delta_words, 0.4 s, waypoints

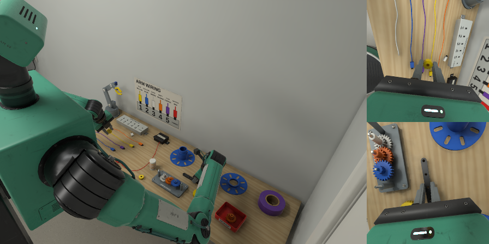R 113 954 833, -34 91 24, 58 0 81, 15. L -369 861 1083, 16 92 37, 64 -38 67, 25. Base. Camera 970, 3 59 81, 100 -5 0

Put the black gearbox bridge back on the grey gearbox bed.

R up 22 tipaway 0 close 8 L right 0 close 12 B500500500
